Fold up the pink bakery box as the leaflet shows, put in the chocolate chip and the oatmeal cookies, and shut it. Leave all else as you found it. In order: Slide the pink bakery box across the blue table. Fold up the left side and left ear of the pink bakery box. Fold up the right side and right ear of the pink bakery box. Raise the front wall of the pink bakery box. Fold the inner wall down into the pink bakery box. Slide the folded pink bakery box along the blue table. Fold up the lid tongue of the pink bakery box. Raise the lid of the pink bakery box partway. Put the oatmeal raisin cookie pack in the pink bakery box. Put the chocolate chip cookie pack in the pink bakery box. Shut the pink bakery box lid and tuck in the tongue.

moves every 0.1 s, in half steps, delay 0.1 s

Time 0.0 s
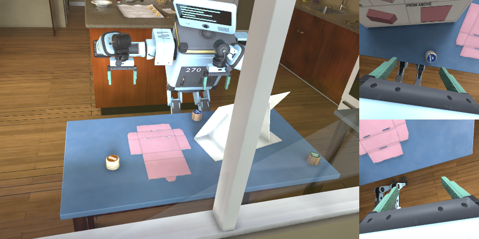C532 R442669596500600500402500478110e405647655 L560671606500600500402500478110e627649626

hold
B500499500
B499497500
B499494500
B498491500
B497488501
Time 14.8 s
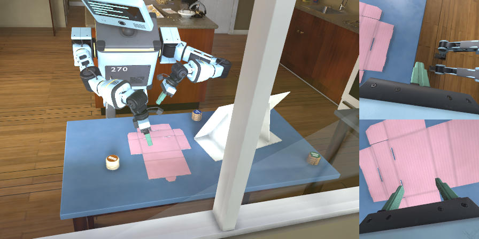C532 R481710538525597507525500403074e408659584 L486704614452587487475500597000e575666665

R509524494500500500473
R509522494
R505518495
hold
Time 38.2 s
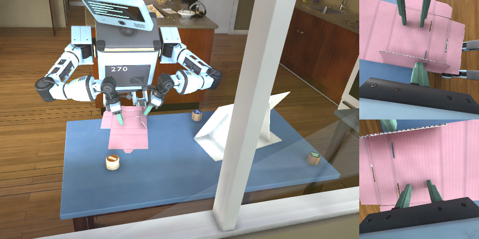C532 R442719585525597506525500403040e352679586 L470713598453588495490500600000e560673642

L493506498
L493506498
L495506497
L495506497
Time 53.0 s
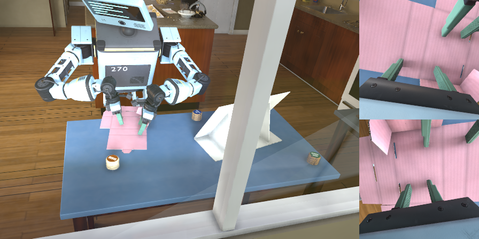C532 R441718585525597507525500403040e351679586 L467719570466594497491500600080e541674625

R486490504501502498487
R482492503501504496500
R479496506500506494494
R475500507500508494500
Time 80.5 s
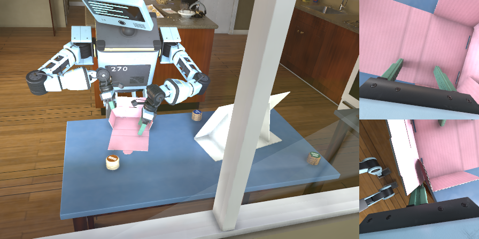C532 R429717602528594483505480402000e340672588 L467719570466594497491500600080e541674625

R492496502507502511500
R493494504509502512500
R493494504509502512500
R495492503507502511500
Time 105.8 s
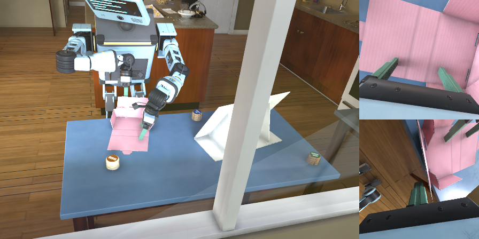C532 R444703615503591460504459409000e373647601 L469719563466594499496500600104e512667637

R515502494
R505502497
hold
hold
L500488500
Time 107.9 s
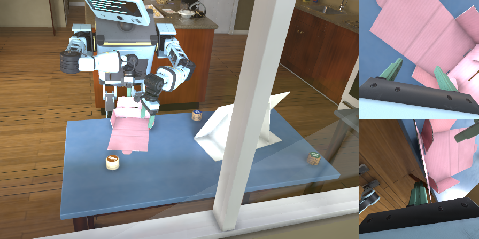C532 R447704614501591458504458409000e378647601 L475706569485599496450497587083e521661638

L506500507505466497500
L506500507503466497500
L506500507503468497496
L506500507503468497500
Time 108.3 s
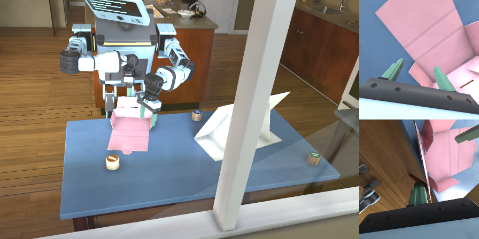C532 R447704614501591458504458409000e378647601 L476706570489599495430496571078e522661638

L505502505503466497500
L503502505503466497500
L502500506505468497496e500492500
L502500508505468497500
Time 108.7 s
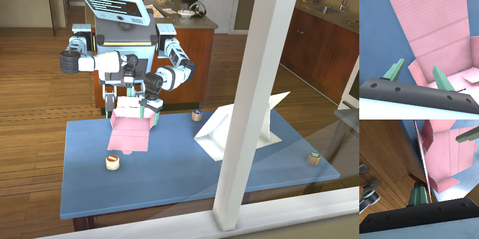C532 R447704614501591458504458409000e378647601 L477706571492600495416496554074e522662639

L504498507503468497500
L504500507503470497500
L504500507503470497497
L502500506503470497500
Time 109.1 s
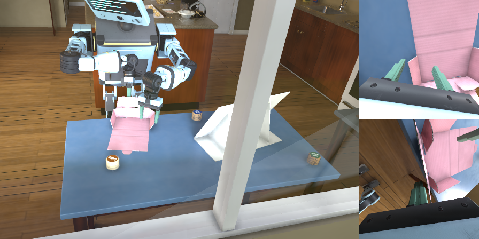C532 R447704614501591458504458409000e378647601 L478706573495600497406497533070e522661639

L502500506503472497500
L501502504503474497500
L501502504503474497497
L501504504503478497500
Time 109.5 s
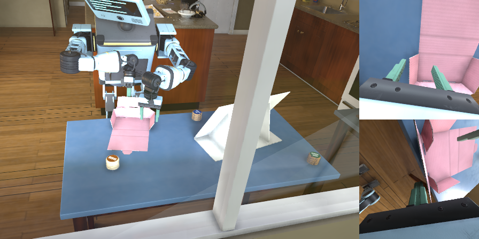C532 R447704614501591458504458409000e378647601 L478706574498600499400499509067e522661638

L502508506501484498500
L500528506500490500500
L500548506
L499558504
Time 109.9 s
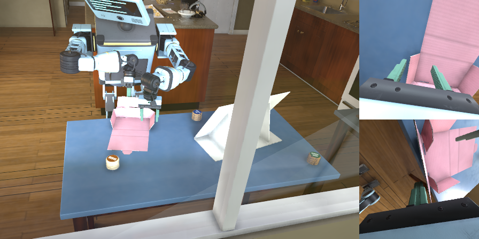C532 R447704614501591458504458409000e378647601 L478709575500600500400500496064e522663639

L496552501e497520503
L496532501
L498512501
hold
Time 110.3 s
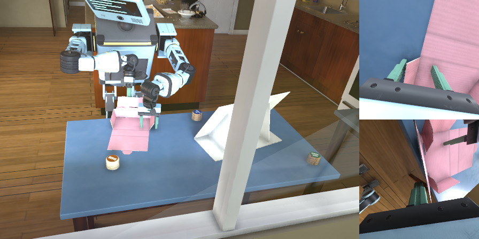C532 R447704614501591458504458409000e378647601 L478719576500600500400500496064e521667640

hold
L500498500500500500493
hold
L500500500500500500493
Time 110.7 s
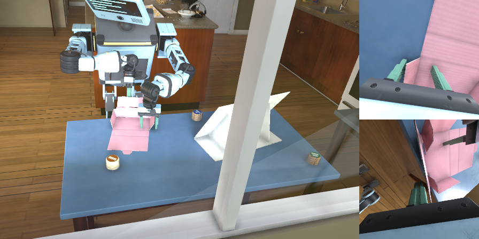C532 R447704614501591458504458409000e378647601 L478719576500600500400500496059e521668640

L500500500500500500493
L500500500500500500493
hold
L500500500500500500493
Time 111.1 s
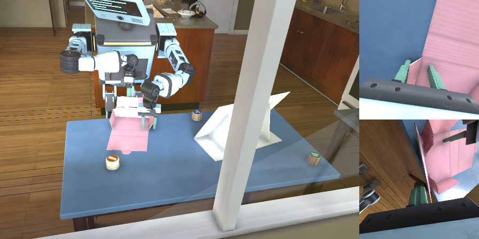C532 R447704614501591458504458409000e378647601 L478719576500600500400500496045e521668640

hold
L500500500500500500493
hold
L500500500500500500495
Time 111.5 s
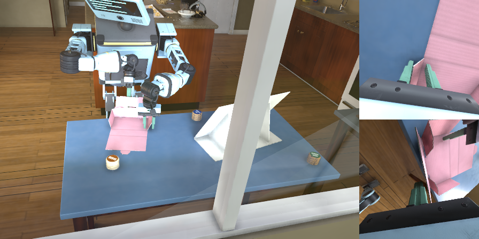C532 R447704614501591458504458409000e378647601 L478719576500600500400500496031e521668640

hold
L500500500500500500493
hold
L500500500500500500495
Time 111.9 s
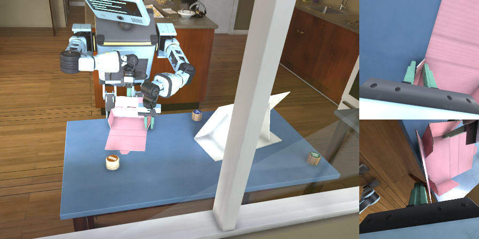C532 R447704614501591458504458409000e378647601 L478719576500600500400500496019e521668640

hold
L500500500500500500495
hold
L500500500500500500497
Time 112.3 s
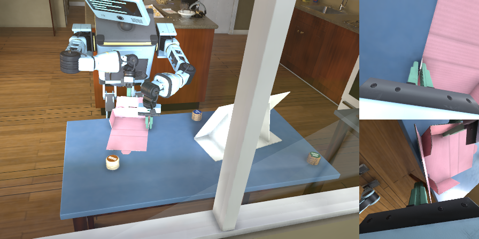C532 R447704614501591458504458409000e378647601 L478719576500600500400500496007e521668640

hold
L500500500500500500497
hold
hold
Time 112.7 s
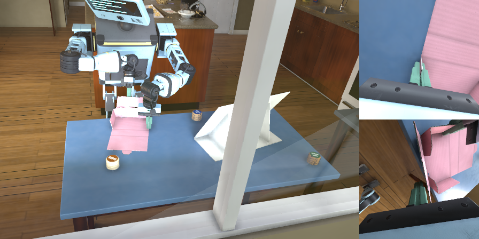C532 R447704614501591458504458409000e378647601 L478719576500600500400500496001e521668640

L500500500500500500504
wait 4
R499498498
R500494494
R500492492
R499494490
R499494490
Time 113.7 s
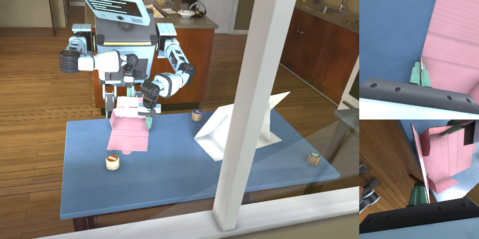C532 R447703613501591458504458409000e377647601 L478719576500600500400500496001e521668640

R500494492
R500494492
R500494492
R500496492
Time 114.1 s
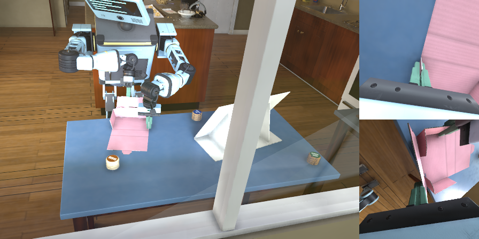C532 R446702612501591458504458409000e376646601 L478719576500600500400500496001e521668640

R500498492
R499496490
R499496490
R499496490
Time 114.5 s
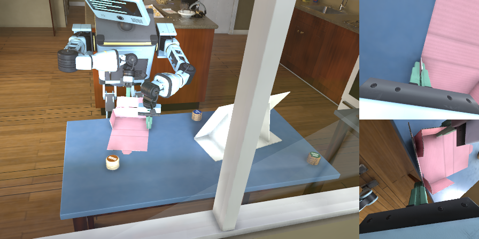C532 R446701610501591458504458409000e375645601 L478719576500600500400500496001e521668640

R499496490
R501496489
R501498489
R501498489
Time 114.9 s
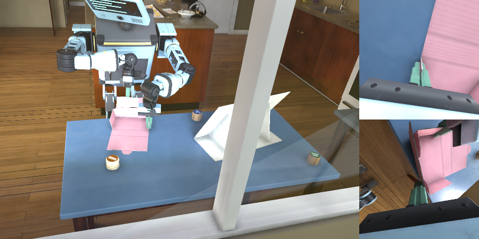C532 R446700607501591458504458409000e374645601 L478719576500600500400500496001e521668640

R501500489
R501500489
R499500490
R499498490
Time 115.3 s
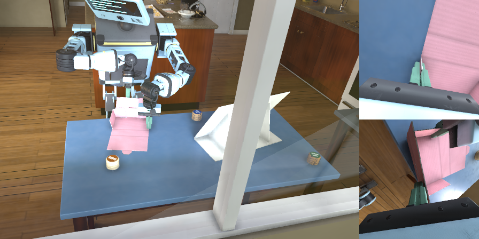C532 R447700605501591458504458409000e374645601 L478719576500600500400500496001e521668640

R499500490
R499500490
R501500489
R501500487
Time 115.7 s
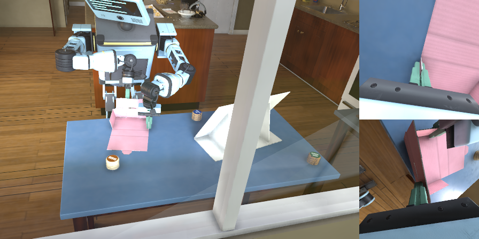C532 R446700603501591458504458409000e373645601 L478719576500600500400500496001e521668640

R501500487
R501500489499500498514
R502502491499500498509
R500502492500500500508
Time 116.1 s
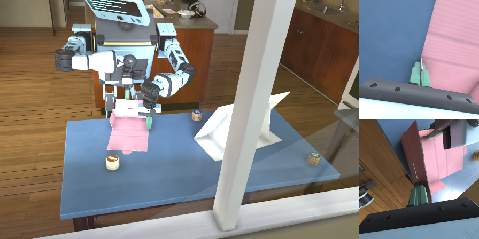C532 R447700600502591458504458409006e372645601 L478719576500600500400500496001e521668640

R500504492
R500506492500500500508
R500508492
R500510492500500500507
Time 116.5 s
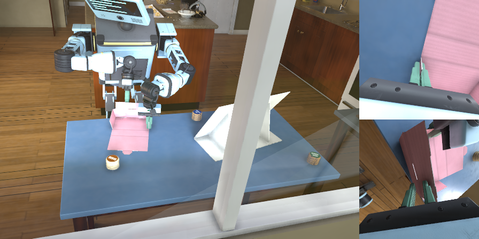C532 R447700599502591458504458409019e371646601 L478719576500600500400500495001e521668640

R500512494
R500512494500500500506
R501514496
R501514496500500500506
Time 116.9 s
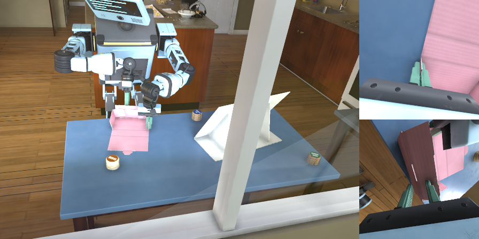C532 R447702597502591458504458409032e371647601 L478719576500600500400500495001e521668640

R499514498
R500512500500500500505
R500512500
R502510499
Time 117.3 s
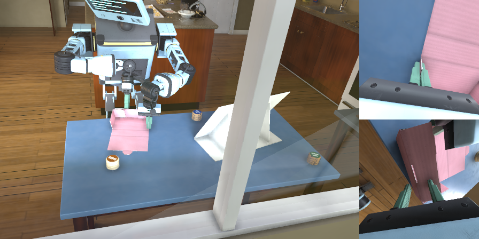C532 R447705597502590457503457410044e371648601 L478719576500600500400500495001e521668640

hold
hold
R501504502
hold
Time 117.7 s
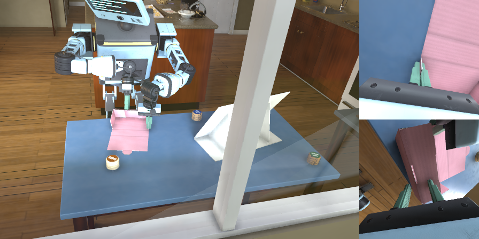C532 R447705596502590457503457410044e371649601 L478719576500600500400500496001e521668640

R501506502504498501500
R502508499506498500500
R503508497509500502500
R503508495509500502500e500498500
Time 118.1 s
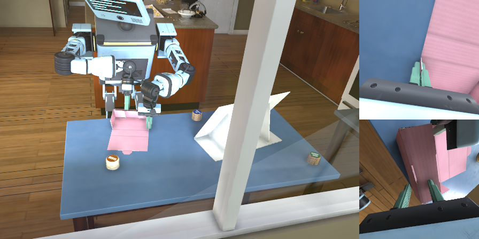C532 R447706596502591459504459409044e371649601 L478719576500600500400500496001e521668640

R503508495508498500497
R501508496508498500500
R499508498508500500500
R499508498506500500500
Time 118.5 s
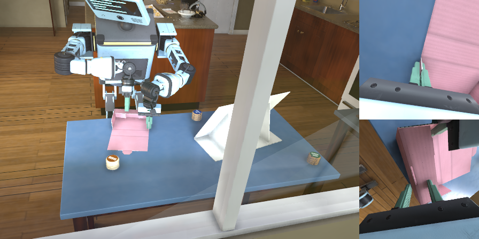C532 R447707595502593464505464407040e371649601 L478719576500600500400500496001e521668640

R499510498506500500500
R499510498508500500500
R499508498508500500497
R498508499509500502500
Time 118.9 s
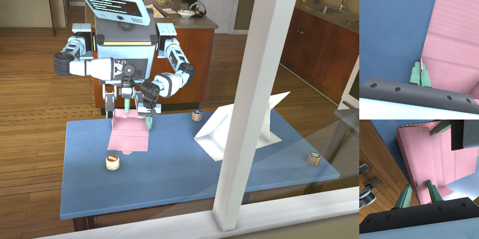C532 R447709595502595468505468405040e370651601 L478719576500600500400500496001e521668640

R498506501507500502500
R498506501506500500500
R498508501508500500500
R498508501508500500500
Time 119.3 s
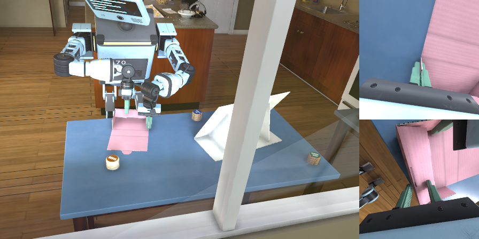C532 R447710595501596474505474404038e370651601 L478719576500600500400500496001e521668640

R498510501506500500496
R498510501506500500500
R498510501506500500500
R498506501504500501500
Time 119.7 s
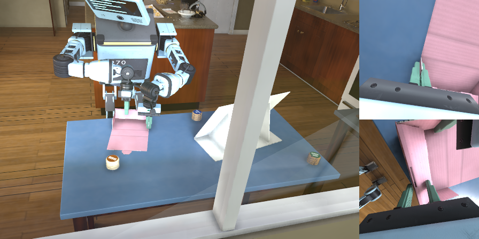C532 R447711595501598478505478403034e369653601 L478719576500600500400500496001e521668640

hold
hold
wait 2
R500502500502500499500
R500504500504502501500
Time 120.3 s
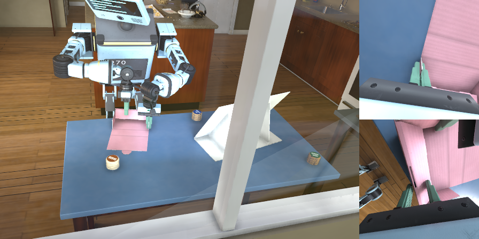C532 R447712595501598480505480402034e369653601 L478719576500600500400500496001e521668640

R498506501506502500497
R499506502508500500500
R499506502508500500497
R499506502509500502500
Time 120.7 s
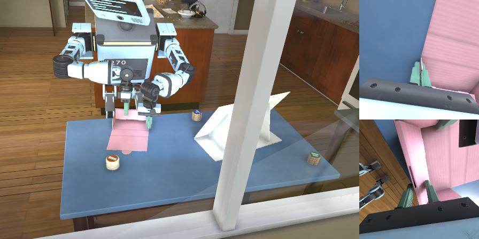C532 R446712595501599484504484401031e369654601 L478719576500600500400500496001e521668640

R499506502507502502497
R499506502506502500500
R500508500508500500497
R500508500508500500500
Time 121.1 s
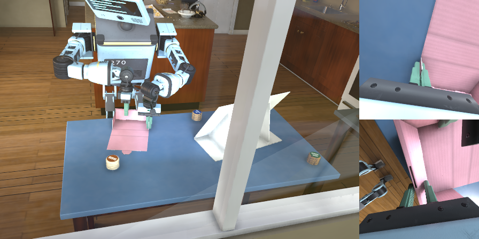C532 R446713596500599489504489401025e369655601 L478719576500600500400500496001e521667640

R500508500506500500497
R498510501506500500500
R499510502506500500497
R499508504506500500500
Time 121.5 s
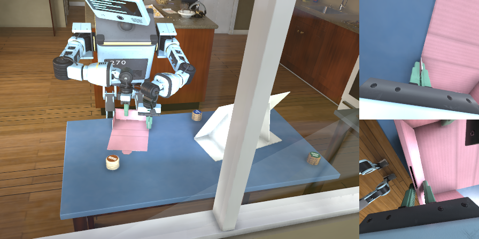C532 R446714596500600494504494400021e369656601 L478719576500600500400500496001e521667640

R500508506509500502497
R500510508509500502500
R500512508508500500500
R498512509506500500497
